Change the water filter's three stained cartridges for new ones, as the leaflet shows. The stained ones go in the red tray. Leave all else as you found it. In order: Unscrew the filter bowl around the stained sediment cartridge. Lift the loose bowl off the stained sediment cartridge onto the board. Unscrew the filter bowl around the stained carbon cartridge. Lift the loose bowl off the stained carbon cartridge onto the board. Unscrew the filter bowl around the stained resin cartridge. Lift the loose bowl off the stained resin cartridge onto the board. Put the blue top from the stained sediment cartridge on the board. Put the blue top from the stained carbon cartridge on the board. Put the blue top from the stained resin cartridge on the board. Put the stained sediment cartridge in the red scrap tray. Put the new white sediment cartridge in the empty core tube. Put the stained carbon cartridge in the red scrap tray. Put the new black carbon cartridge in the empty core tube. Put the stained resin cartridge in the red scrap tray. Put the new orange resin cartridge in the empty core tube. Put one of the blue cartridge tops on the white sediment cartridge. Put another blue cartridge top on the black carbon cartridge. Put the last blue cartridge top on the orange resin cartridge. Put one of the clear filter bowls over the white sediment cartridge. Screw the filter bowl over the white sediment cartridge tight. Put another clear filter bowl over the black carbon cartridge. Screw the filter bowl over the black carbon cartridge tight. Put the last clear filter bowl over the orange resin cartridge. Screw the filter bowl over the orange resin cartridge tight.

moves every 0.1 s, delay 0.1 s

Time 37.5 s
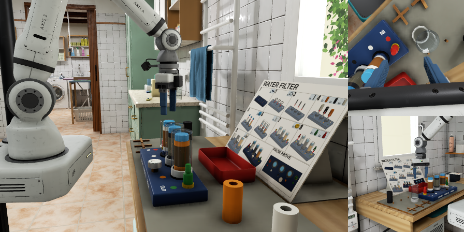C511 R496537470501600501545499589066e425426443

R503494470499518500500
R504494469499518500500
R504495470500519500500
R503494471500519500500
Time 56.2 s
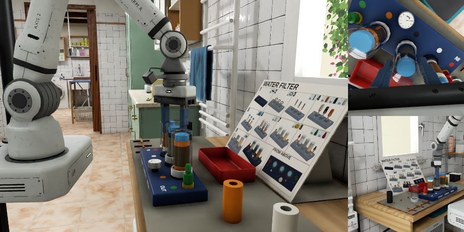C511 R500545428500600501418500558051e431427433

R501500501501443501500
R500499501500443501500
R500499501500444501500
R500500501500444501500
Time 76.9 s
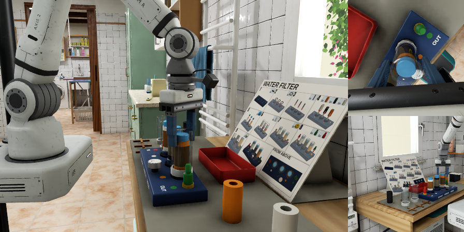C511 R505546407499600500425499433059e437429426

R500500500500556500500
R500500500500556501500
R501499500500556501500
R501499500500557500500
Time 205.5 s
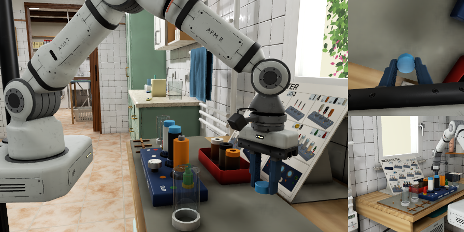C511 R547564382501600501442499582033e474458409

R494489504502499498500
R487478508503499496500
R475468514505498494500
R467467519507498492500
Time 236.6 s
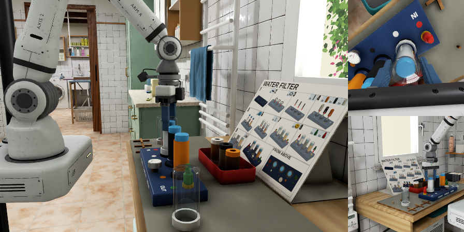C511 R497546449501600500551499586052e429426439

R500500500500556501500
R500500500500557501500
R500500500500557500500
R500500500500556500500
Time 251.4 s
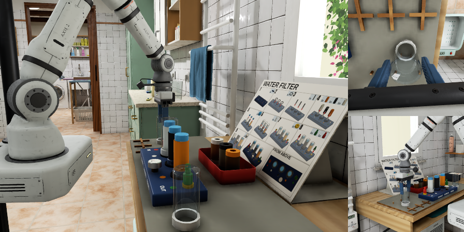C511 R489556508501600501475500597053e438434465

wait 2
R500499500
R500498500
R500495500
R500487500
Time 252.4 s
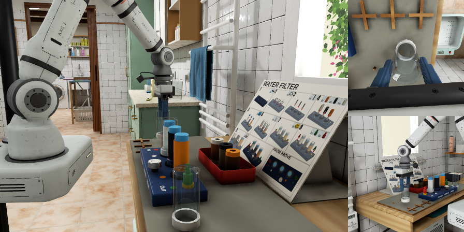C511 R489548508501600501475499597051e434432462

hold
R500500500
hold
R500498500500499500500
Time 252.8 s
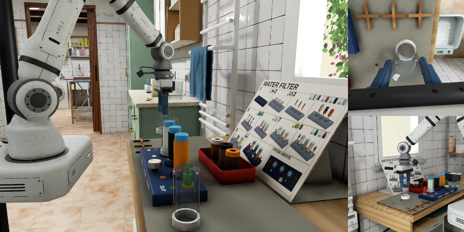C511 R489544508501600501475500597051e433431461

R501487498500496500500
R501474495500492500500
R501463486500487500500
R503460476500484500500
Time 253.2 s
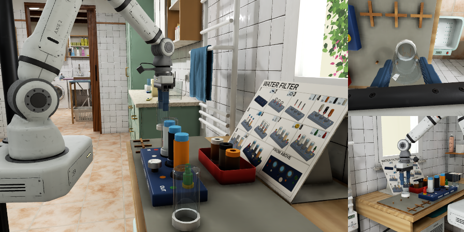C511 R489539507501600501469499595051e430429458

R504462465500482501500
R505468457500482501500
R505476452500482500500
R506482449499482500500
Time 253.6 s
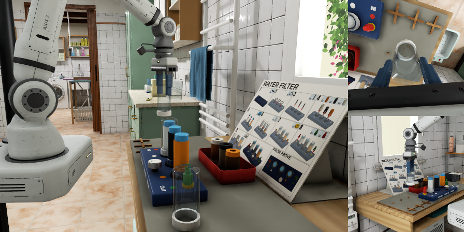C511 R491522491500600502443498582051e420425445

R507485447499482500500
R509486446499481500500
R508487446499481500500
R509488447499482499500
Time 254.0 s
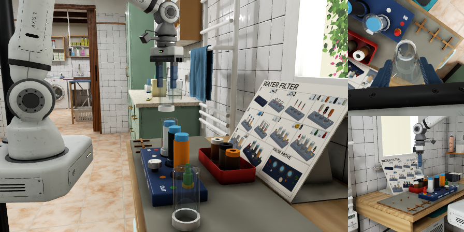C511 R494516471499600502425498566051e415423440

R509488447499482499500
R508489446499482500500
R508492445499482500500
R508497447499482500500
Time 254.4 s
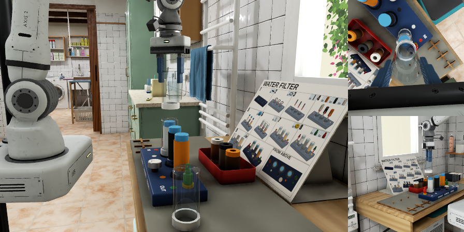C511 R497511448500600502410499544051e412423437

R508506456499485500500
R506515468500489500500
R503521481
R500521491
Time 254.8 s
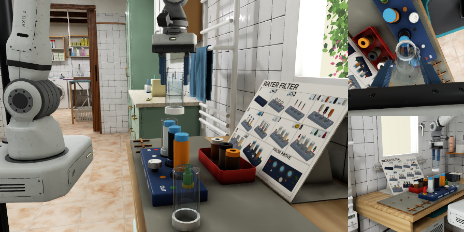C511 R500513429499600502403499523051e415423435

R499514497499500500500
hold
hold
hold
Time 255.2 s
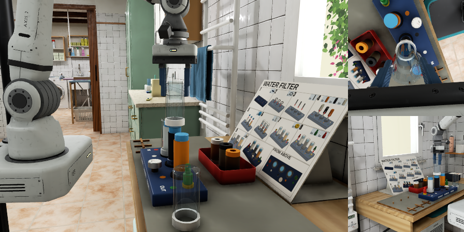C511 R500519427499600501402499522051e417424434

R501510500
R502521500
R502527500
R501528500
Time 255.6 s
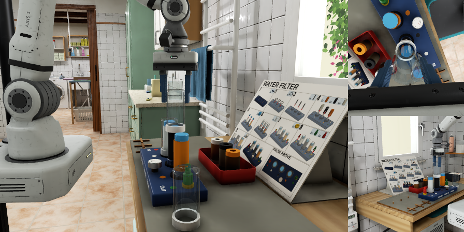C511 R501525427499600501402499522051e419424434

R500528501
R500528501
R499526500
R498523499
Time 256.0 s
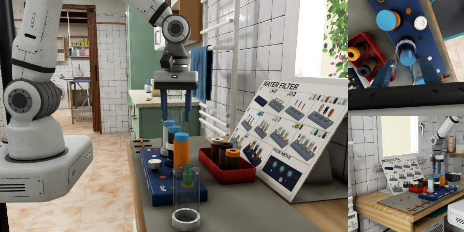C511 R501539427499600501402499522051e428426433

R498513500
R500504500
hold
hold
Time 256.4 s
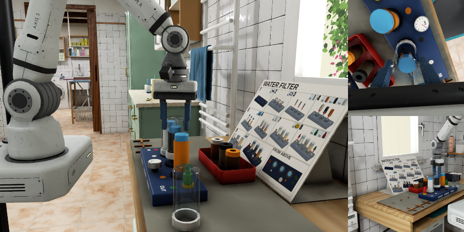C511 R501542427499600501402499522051e430426433

R499501500
R498503501
R498505501
R499505501
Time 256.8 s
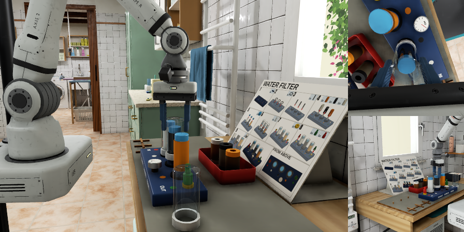C511 R500544427499600501402499522051e430427433

R500504501
hold
R500501500
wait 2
R500501500500523500500
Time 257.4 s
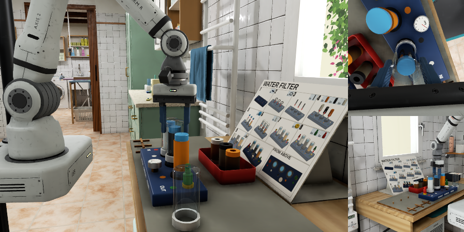C511 R500545428499600501402499522051e431427433

R500501500500546500500
R500501500500556500500
R500500500500557500500
R500500499500557500500
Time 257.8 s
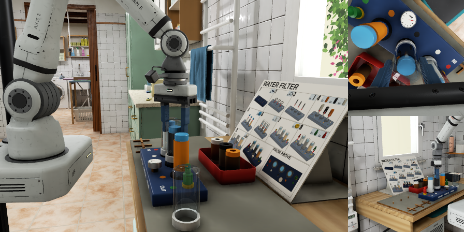C511 R500545428500600501427499568051e431427433

R500500499500556500500
R500500499500556500500
R500500500500556500500
R500501500500556500500
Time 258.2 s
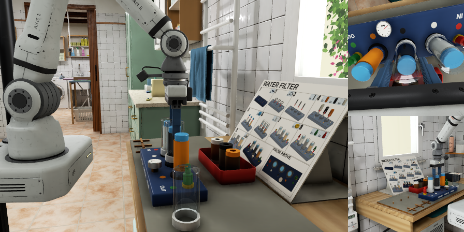C511 R501545429501600501512499599051e431427433

R500501500500556500500
R500501500500557500500
R500501499500557500500
R500501499500556501500
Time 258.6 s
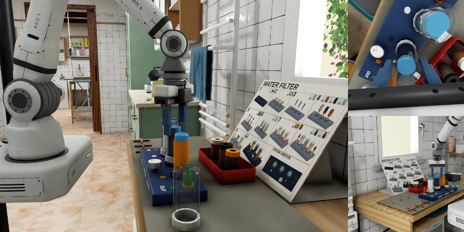C511 R502545429501600500582499558051e431427433

R500501499500556501500
R500501499500556501500
R500501499500556501500
R500501499500557501500
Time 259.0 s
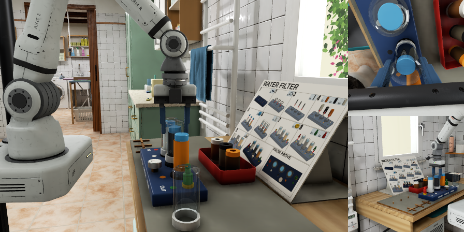C511 R502545429501600499599499489051e431427433

R501501499500557501500
R501501500500556501500
R501501500500552501514
R501501500500533500508
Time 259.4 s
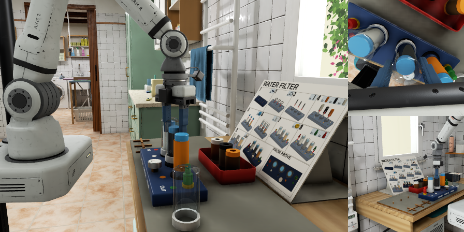C511 R502545428500600499551499414051e431427433

R501501500500513500500
hold
hold
hold
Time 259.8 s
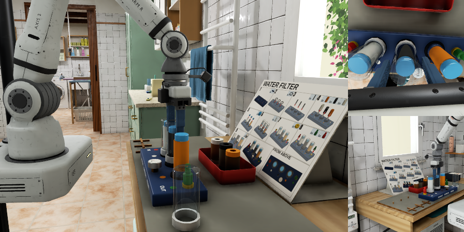C511 R503545427499600499532499405059e432427433

R499500500500476500500
R499500500500453500500
R500499500500444500500
R500499500500444501500
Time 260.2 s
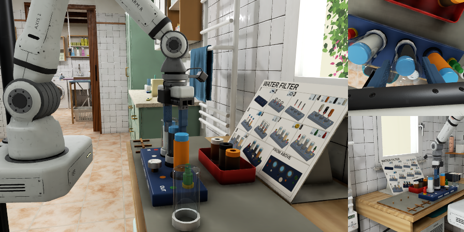C511 R503545428500600498562499421059e431427433

R500499500500444501500
R500500500501444500500
R500500500501444500500
R500500499500443500500
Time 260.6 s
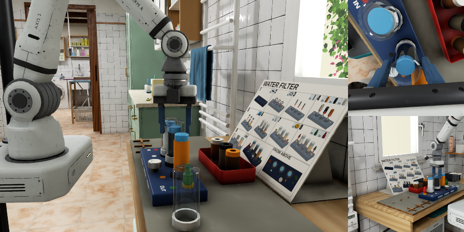C511 R502545429500600499600500492059e431427433

R500500500500443500500
R500500501500444500500
R500500500500444500500
R500500500500444500500
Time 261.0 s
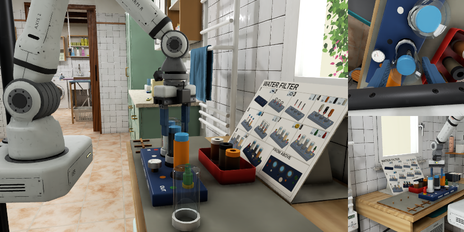C511 R502545429501600500573499569059e432427433

R500500500500444500500
R500500500500443500500
R500500500500443500500
R500500500500444500500
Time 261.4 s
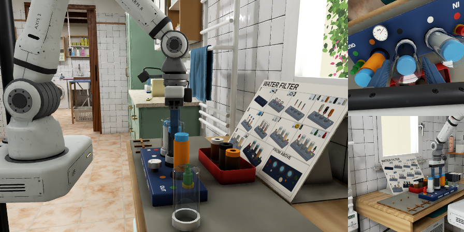C511 R501545429501600501498499600059e432427433

R500500500500444500500
R500500500500444500500
R500500500500443500500
R499499500500443500500
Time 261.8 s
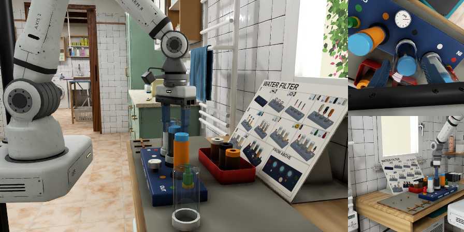C511 R500545428500600501425499566059e432427433

R499499500500444500500
R499500499500444500500
R500500499500444500500
R500500500500444500500
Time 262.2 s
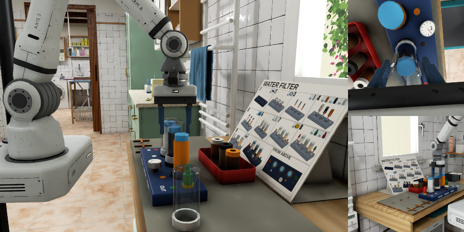C511 R501545427499600501402499478059e431427433

R500500501500443500500
R500500501500447500500
R500500500500467500500
R500499500500488500500
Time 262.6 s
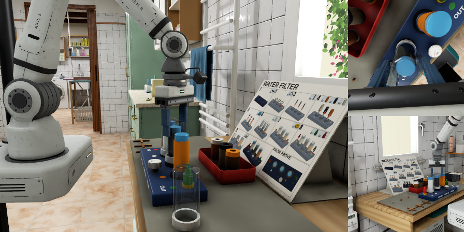C511 R501545427498600500446499416059e432427433

hold
R500500500500500500482
hold
hold
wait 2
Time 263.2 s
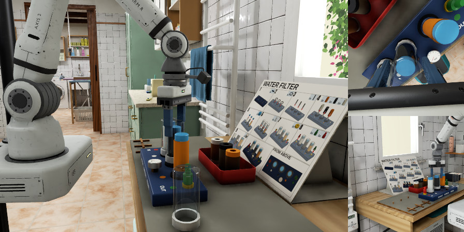C511 R502545427498600500450499414059e432427433

hold
hold
hold
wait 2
R500500500500523500500
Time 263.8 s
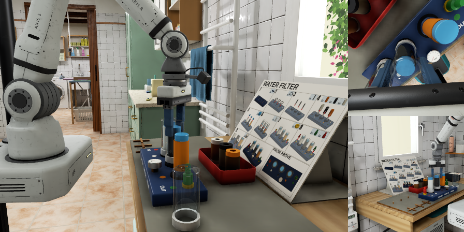C511 R501545427498600500449499414051e432427433

R500500500500546500500
R500500500500556500500
R500500500500557500500
R500500500500557500500
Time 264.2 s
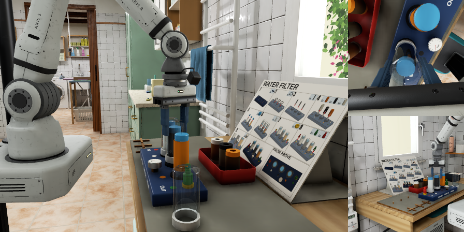C511 R501545427498600501412499452051e432427433

R500500500500556500500
R500500500500556500500
R500500500500556500500
R500500500499557500500
